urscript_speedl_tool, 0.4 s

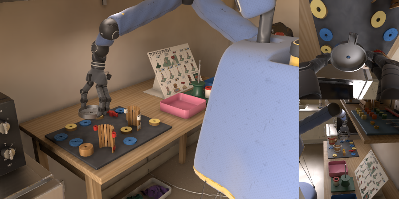R -253 506 1165, -16 97 -18, 76 0 -65, 102, tips 0 -66 177, 15 57 178, -15 61 178. Base. Camera 645, 0 37 93, 100 0 0

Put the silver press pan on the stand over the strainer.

speedl(in_tool([-0.004, 0.003, -0.024, 0.00, 0.00, 0.00]), a=5)
rq_move(109)
set_thumb([0.000, 0.000, 0.000])
set_index([0.000, 0.000, 0.000])
set_middle([0.000, 0.000, 0.000])
set_base([0.000, 0.000, 0.000])
